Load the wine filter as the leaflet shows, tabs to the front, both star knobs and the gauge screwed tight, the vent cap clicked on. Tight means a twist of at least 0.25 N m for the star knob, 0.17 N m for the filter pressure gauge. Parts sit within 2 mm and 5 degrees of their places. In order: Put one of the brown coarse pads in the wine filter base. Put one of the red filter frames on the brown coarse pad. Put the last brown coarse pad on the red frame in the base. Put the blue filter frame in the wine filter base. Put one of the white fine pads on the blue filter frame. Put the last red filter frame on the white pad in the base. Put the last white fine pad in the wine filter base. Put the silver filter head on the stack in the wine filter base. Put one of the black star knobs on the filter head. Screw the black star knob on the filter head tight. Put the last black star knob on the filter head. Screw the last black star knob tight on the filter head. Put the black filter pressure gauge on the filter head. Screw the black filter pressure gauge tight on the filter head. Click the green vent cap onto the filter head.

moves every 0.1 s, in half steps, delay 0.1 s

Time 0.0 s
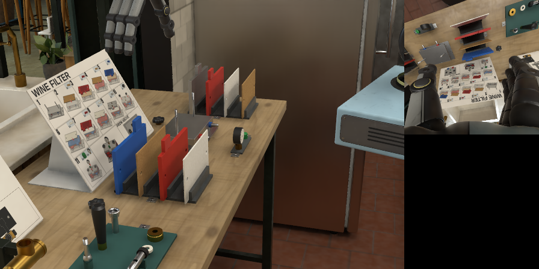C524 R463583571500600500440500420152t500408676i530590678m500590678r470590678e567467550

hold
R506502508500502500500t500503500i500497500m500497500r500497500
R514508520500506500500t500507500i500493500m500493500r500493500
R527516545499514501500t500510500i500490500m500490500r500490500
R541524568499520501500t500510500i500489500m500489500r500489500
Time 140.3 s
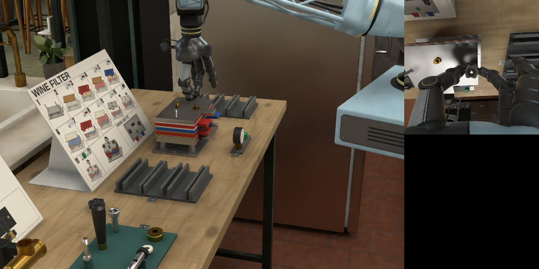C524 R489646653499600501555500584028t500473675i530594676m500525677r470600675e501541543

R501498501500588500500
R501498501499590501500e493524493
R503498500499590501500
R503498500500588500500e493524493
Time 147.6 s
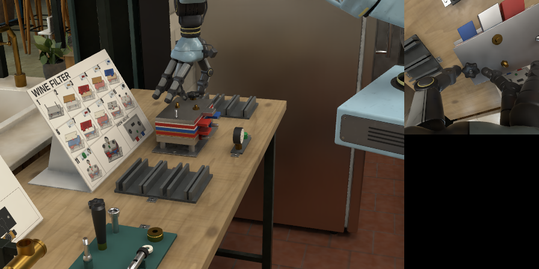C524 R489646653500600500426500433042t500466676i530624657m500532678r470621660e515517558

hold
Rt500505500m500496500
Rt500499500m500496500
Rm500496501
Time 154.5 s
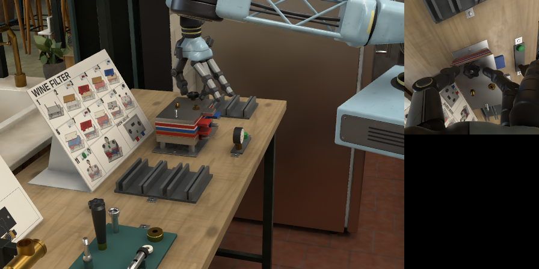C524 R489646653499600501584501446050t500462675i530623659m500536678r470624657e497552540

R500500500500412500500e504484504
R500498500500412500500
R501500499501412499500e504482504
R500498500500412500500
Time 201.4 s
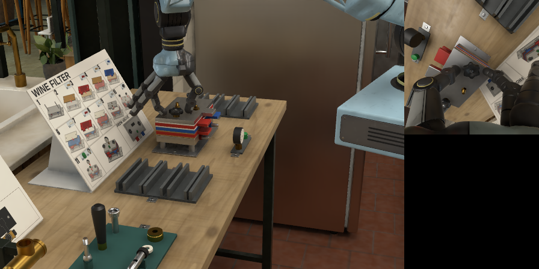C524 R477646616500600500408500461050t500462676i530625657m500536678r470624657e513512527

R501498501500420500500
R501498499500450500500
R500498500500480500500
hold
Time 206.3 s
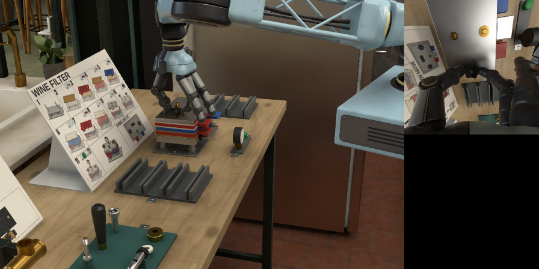C524 R477646616500600500579500438028t500473675i530600675m500525677r470598675e498550506

R503498500500586500500
R503498500500580500500e497518495
R503498500500556500500
R503498500500526500500
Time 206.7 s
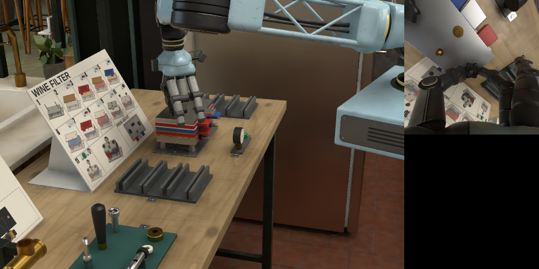C524 R477646616500600500536500407028t500473675i530600675m500525677r470598675e498554505

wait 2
Rt500520492m500470487r500499500
Rt500505499m500492498r500499500
Rt500499500m500500501r500501500
Rm500501500r500501500
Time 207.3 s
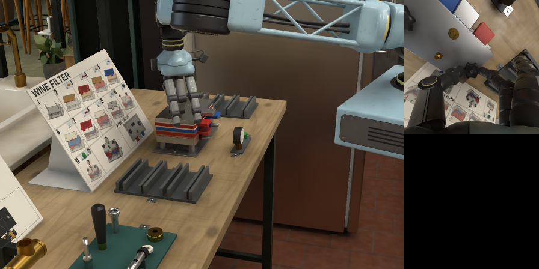C524 R477646616500600500533500406032t500471676i530600675m500526678r470598675e498554505

Rt500500499
Rt500500499m500501499
Rt500497499m500503499
Rt500493500i500510494m500508500r500511494
Rt500490500i500517489m500508500r500518488
Rt500494501i500518487r500519488
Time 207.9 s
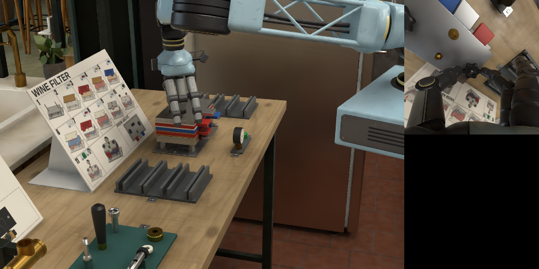C524 R477646616500600500533500406044t500465675i530607670m500533678r470607671e498554505

Ri500515489r500515488
Ri500510492r500511492
R500500500500492500500r500507494
R500500500500464500500i500503497e500498503
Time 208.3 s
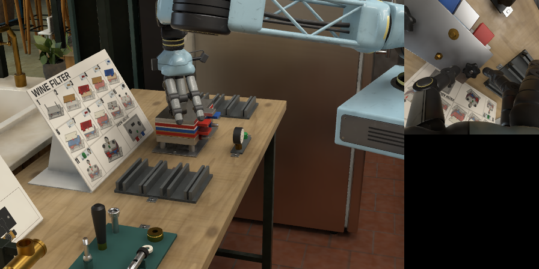C524 R477646616500600500535500406050t500462676i530623659m500536678r470622659e498554505

R501500501500436500500r500502498
R501500501500418500500e503484503
R501498501500412500500i500504496
R500500500500412500500e504480501
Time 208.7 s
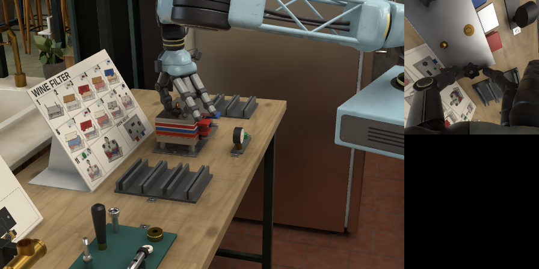C524 R478646616500600500577500436050t500462676i530621660m500536678r470624657e498550506

R500500500500412500500e503484503
R500500500500412500500
R500498500500412500500e504480504
R500498500500412500500
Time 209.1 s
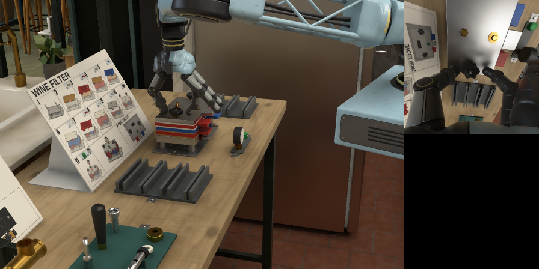C524 R477646616500600500600500494050t500462676i530622660m500536678r470624657e499546507

R500500500501412499500e505480507
R499500501500412500500e505478507
R501500501500412500500
R501498501500412500500e506476508
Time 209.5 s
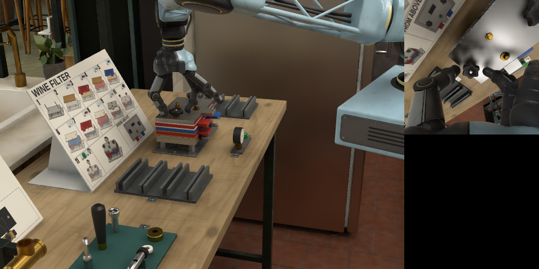C524 R477646616500600500584500554050t500462676i530622659m500536678r470624657e500542509

R500498500500412500500
R500500500500412500500e506478511
R499500501500410500500
R500500500500410500500e508476509
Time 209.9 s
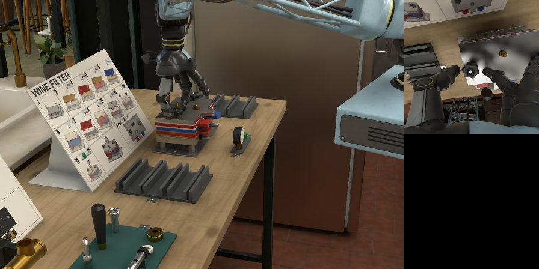C524 R477646617500600500536500593050t500462676i530622659m500536678r470624657e502536511

R500498500500412500500
R501500499500412500500e508476512
R500498500500412500500
R500500500500412500500e509474516
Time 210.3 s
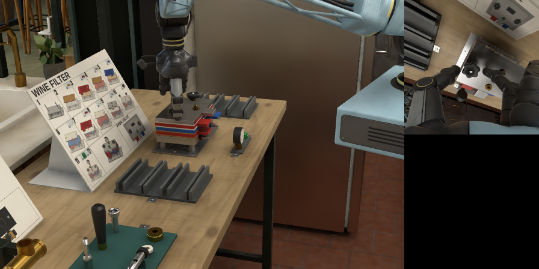C524 R477646616499600500474500597050t500462676i530622659m500536678r470624657e504531514

R499498501500410500500
R499500499500408500500e511472518
R500498500501408499500
R501500499501410499500e512472519
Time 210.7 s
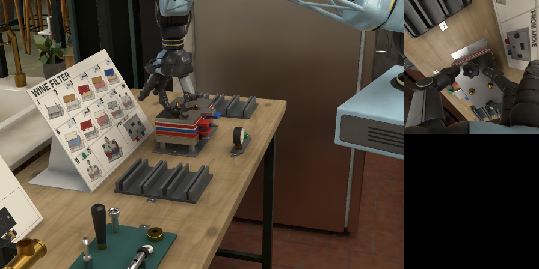C524 R477646616499600500421499561050t500462676i530622659m500536678r470624657e506524517

R500498500500410500500
R500500500500408500500e514470523
R500500500500408500500
R500500497499408499500e516472525
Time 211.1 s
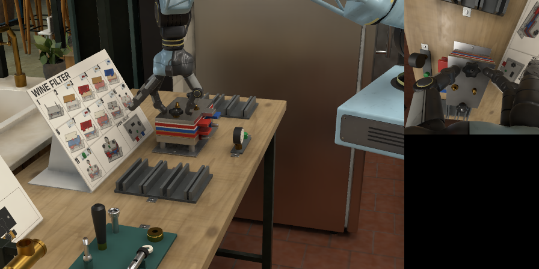C524 R477646616499600500400499501050t500462676i530622659m500536678r470624657e509518522

R500498500500406500500
R501498501500406500500e519470527
R501498499500412500500
R501500499500424500500e515476522
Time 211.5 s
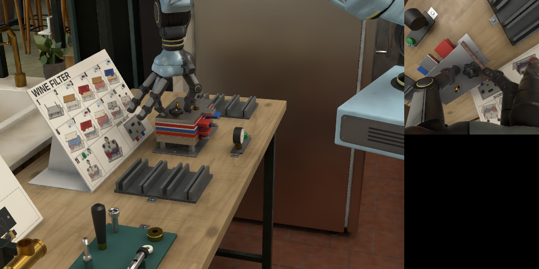C524 R477646616500600500420500439050t500462676i530622659m500536678r470624657e513511528

R499500499500452500500
hold
hold
hold
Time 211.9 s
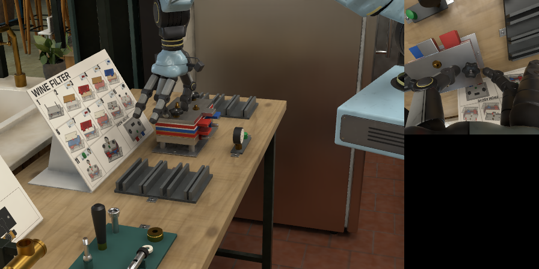C524 R477646616500600500435500424050t500462676i530622659m500536678r470624657e514509530

Rt500502500i500503497m500499501
Rt500505500m500496501
Rt500505500
Rt500505500i500503497m500495500
Rt500505500m500494500
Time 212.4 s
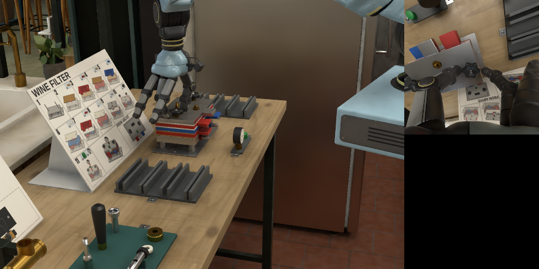C524 R477646616500600500435500424042t500466676i530621660m500532678r470624657e514509530

Rt500505500m500494500
Rt500505500m500494500
Rt500502500m500494500
Rt500500499m500498500
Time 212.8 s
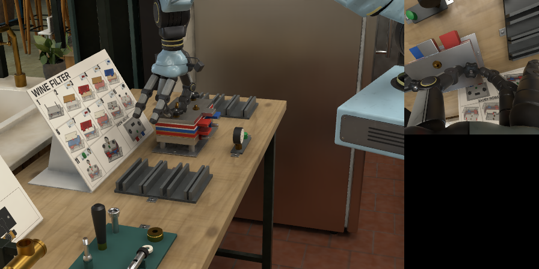C524 R477646616500600500435500424033t500470676i530621661m500526679r470624657e514509530

Rt500512497i500502498m500482494r500497503
Rt500523491i500499501m500466484r500494505
Rt500532486i500495504m500455475r500493506
R501500501500504500500i500493505m500456476r500492506
R501498501500530500500t500531487i500492506m500456476r500492506
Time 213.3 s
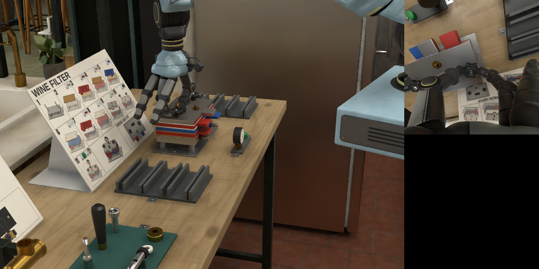C524 R477646616500600500435500424028t500472675i530617664m500524678r470619662e514510530

R500498500500560500500i500492506r500492506e487520478
R500498500500582500500i500492505m500455476r500492505
R500498500500592500500i500495503r500492505e480534466
R501498501500596500500i500498501r500492505
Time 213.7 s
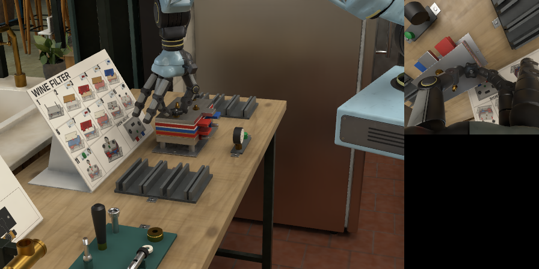C524 R477646616499600500409499459028t500472675i530607671m500524678r470609669e511514526

R501498501501594499500i500496502r500492505e480536469
R501498501501592499500r500492505
R501498501500592500500i500495503r500493504e483534471
R501498501500592500500i500496502
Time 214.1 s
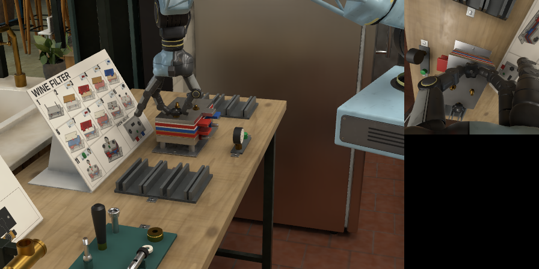C524 R477646616500600500403500524028t500472675i530603673m500524678r470600674e508521520

R501498501500592500500e484534475
R501498501500592500500
R501498501500592500500i500497501e486534480
R501498501500592500500
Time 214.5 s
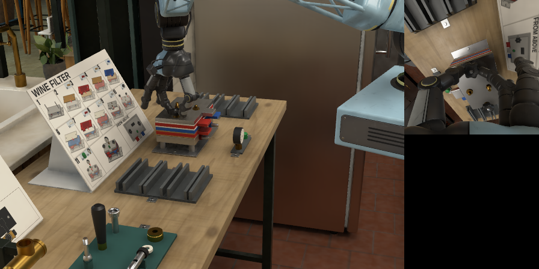C524 R477646616499600500438499578028t500472675i530599675m500524678r470597676e505528516

R501498501501590499500e488534481
R501498501500590500500i500497501
R501498501500588500500e489532485
R503498503500588500500
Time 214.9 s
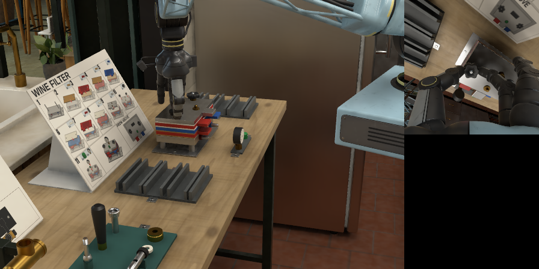C524 R477646616499600500497500600028t500472675i530596676m500524678r470597676e503534512

R501498501500588500500e491530486
R501498501500590500500
R503498503500590500500e492528488
R501498501500588500500
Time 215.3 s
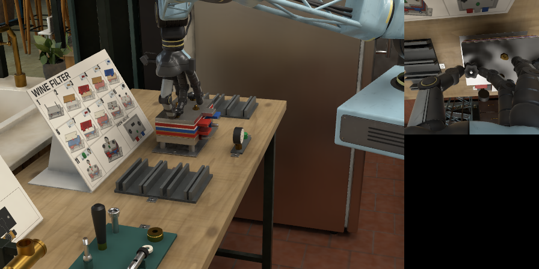C524 R477646616500600500557500582028t500472675i530595676m500524678r470597676e501540509

R501498501500588500500e494526489
R503498503500590500500
R501498501500590500500e494526492
R501498501501588501500
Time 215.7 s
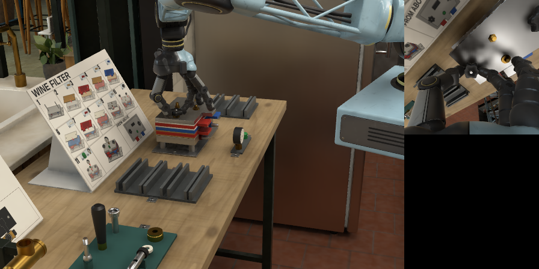C524 R477646616500600500595500533028t500472675i530595676m500524678r470597676e500545508

R501498501501588501500e495524490
R501498501500588500500
R501498501500590500500e496520496
R501498501500588500500e495522493
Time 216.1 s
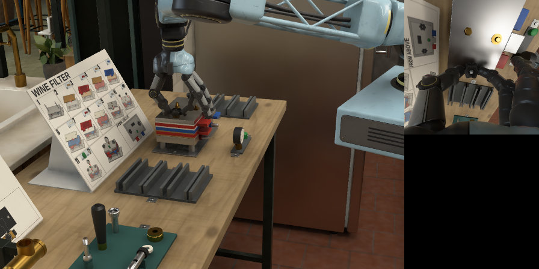C524 R477646616500600500596500471028t500472675i530595676m500524678r470597676e499549506

R501498501500586500500
R501498501500586500500e497516497
R501498501501584501500e497518497
R501498501501580501500
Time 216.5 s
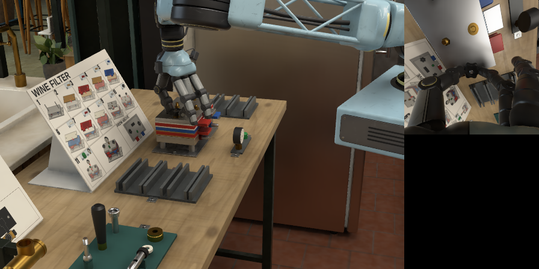C524 R477646616500600500561500421028t500473675i530595676m500524678r470597676e498553505

R501498501500556500500e498512496
R503498503500526500500
hold
hold
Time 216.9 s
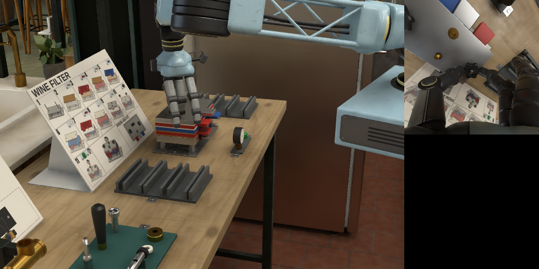C524 R477647616500600500532500405028t500473675i530595676m500524678r470597676e498555505

Rt500520493m500469487
Rt500505499m500492498
Rt500499500m500500501
Rm500501500
Rt500499499
Rm500500499
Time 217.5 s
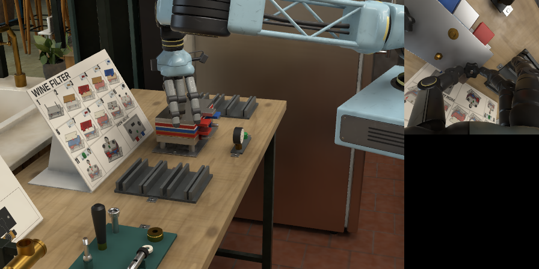C524 R477646616500600500533500405034t500470675i530595676m500527679r470597676e498555505

Rt500497500m500502499
Rt500492500i500512494m500508499r500511494
Rt500490500i500520489m500510499r500516490
Rt500493501i500522486m500507500r500516490
Rt500498500i500516489m500503500r500515490
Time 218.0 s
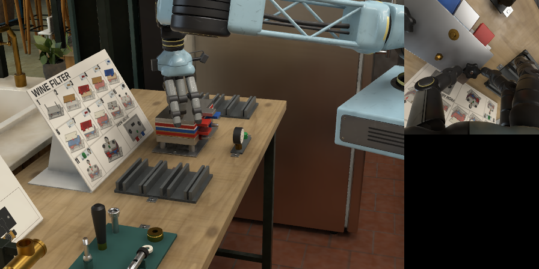C524 R477646616500600500533500406048t500463675i530608669m500535677r470608670e498555505

Ri500512491r500513490
R500500500500492500500t500501500i500508494r500510492
R500500500500464500500
R500500500500436500500r500503497e502488504
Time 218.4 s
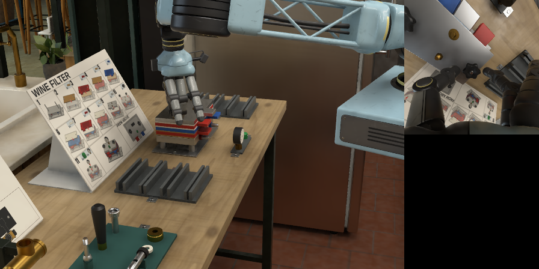C524 R477646616500600500537500407050t500462675i530624658m500536678r470622659e498554505

R501498499500418500500i500501499
R501500499500414500500r500501499e503486503
R500498500500412500500
R501500501500412500500e502486507
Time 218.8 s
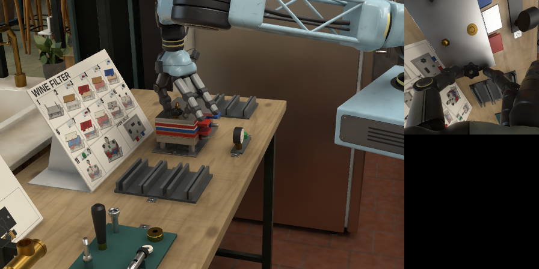C524 R478646616500600500581500442050t500463676i530624658m500536678r470624657e499550506

R500498503500410500500
R500500500500412500500e503482505
R500500500500412500500
R500500500500412500500e505482507
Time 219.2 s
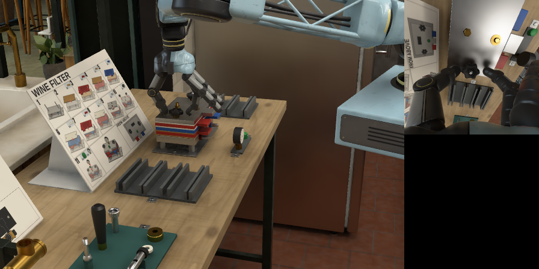C524 R477646616500600500600500501050t500463676i530623658m500536678r470625657e499546507

R500498500500412500500
R500500500500412500500e505480507
R500498500500412500500
R501500501501412499500e505480510
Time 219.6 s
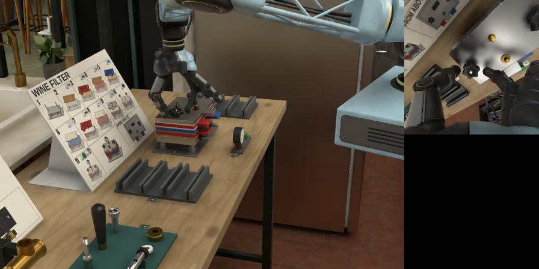C524 R477646616499600500580500560050t500463676i530623658m500536678r470625657e500541509

R500500500500412500500
R500500500500412500500e506478511
R500498500500412500500
R500500500501412499500e506478511
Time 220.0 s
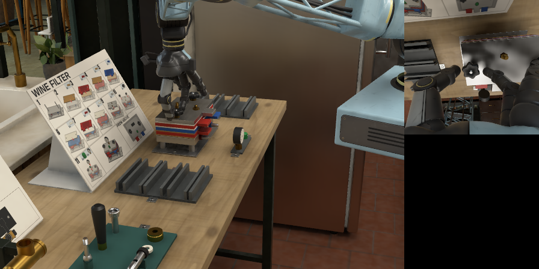C524 R477646616499600500529500596050t500463676i530623658m500536678r470625657e502536511

R499500499500412500500e508476512
R500500500500412500500
R500498503500410500500e509472516
R500498500499410499500
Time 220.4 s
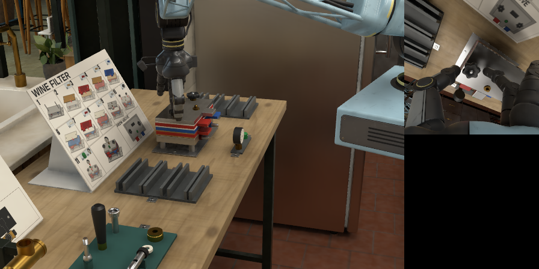C524 R477647616499600500467499595050t500463676i530623658m500536678r470625657e504530514

R499500499499408499500e511472518
R499500499500408500500
R500498500500408500500e514470518
R503498500500410500500
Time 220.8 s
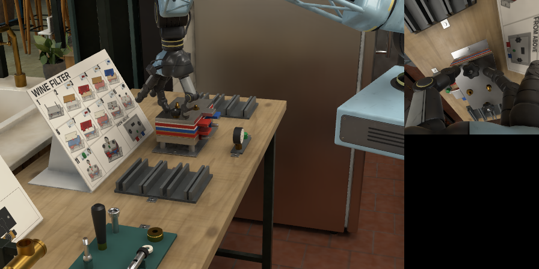C524 R477646616499600500417500555050t500463676i530623658m500536678r470625657e506524518

R501500499500408500500e512470519
R500500500500408500500
R500500500500408500500e515470522
R499500499500406500500
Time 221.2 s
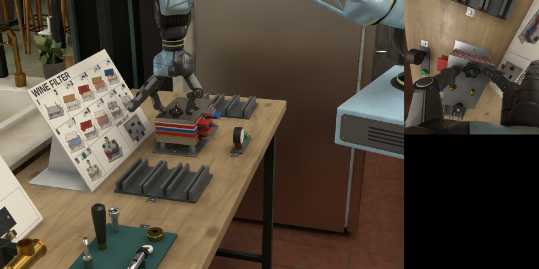C524 R477646616500600500400500493050t500463676i530623658m500536678r470625657e509517523

R501498499500406500500e518468524
R500498500500412500500
R501500499500424500500
R500500500500454500500e509486514
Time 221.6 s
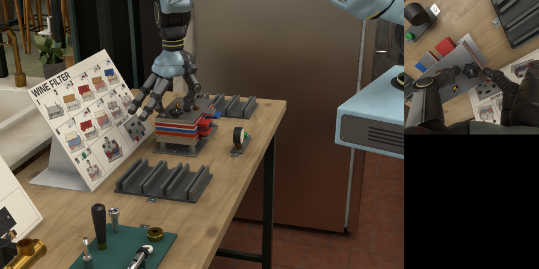C524 R477646616500600500425500434050t500463676i530623658m500536678r470625657e513511529

R500498500500482500500
hold
hold
hold
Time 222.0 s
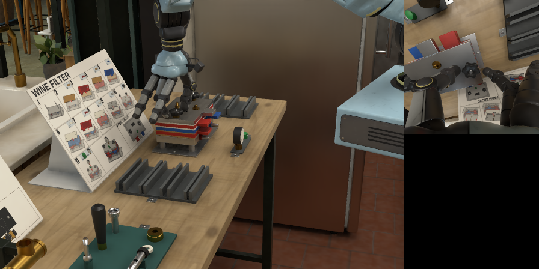C524 R477646616500600500435500424050t500463676i530623658m500536678r470625657e514510529

hold
Rt500501500m500499500
Rt500504500m500496500
hold
Rt500504500m500496500
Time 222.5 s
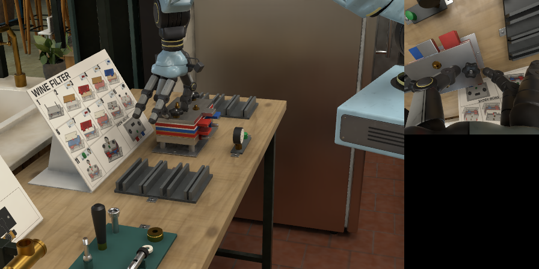C524 R477646616500600500434500425047t500464676i530623658m500534678r470625657e514510529

Rt500504500m500496500
Rt500504500m500496500
Rt500504500m500496500
Rt500504500m500496500
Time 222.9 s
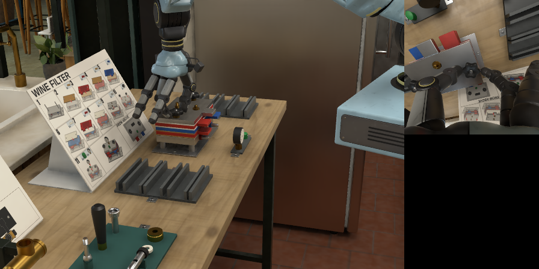C524 R477646616500600500434500425038t500469675i530623658m500530678r470625657e514510529

Rt500499500m500496500
Rm500496500
Rm500496500
Rt500506499i500501499m500492498r500499501
Rt500519494i500498502m500476490r500494505
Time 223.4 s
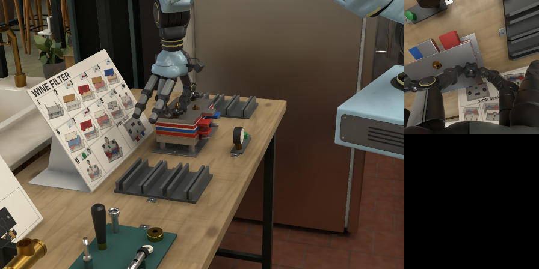C524 R477646616500600500434500425033t500469676i530623658m500525678r470625657e514510529

R501500501t500529489i500494505m500461480r500493506
R501500501500504500500t500530487i500491507m500458477r500492506
R501498501500530500500t500530488i500490507m500457478r500492506
R500498500500560500500i500493505r500492506e487520478
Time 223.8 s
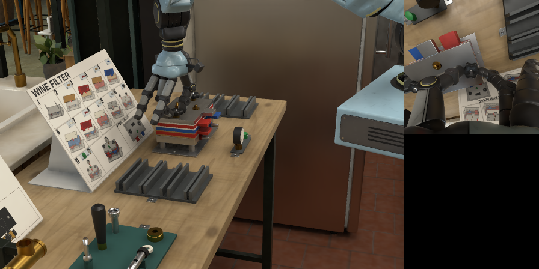C524 R477646616500600500429500430028t500472675i530611668m500524677r470616664e513511529

R500498500500584500500r500492505
R500498500500592500500i500501499m500457477r500492505e481534467
R501498501500594500500r500492505
R501498501501594499500i500502498r500492505e481536470
